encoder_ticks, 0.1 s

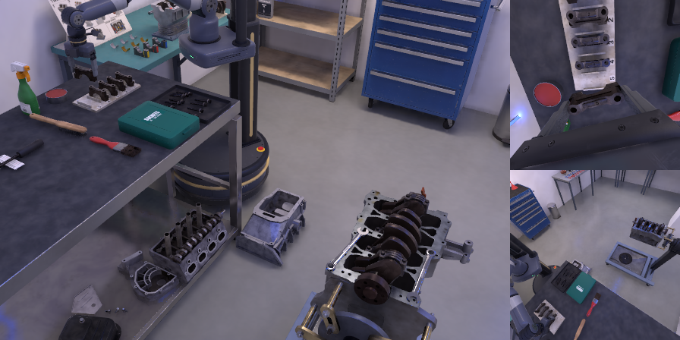R joints -15 69 25 0 85 -24, 703 167 959, 0 0 -100, -62 79 0, 95. Torso joints 530. Base. Camera 1148 2124 1864, -44 -67 -60, -84 54 2
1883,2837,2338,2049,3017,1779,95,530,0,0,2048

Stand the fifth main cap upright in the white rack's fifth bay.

1883,2867,2329,2048,2996,1877,85,530,0,0,2048
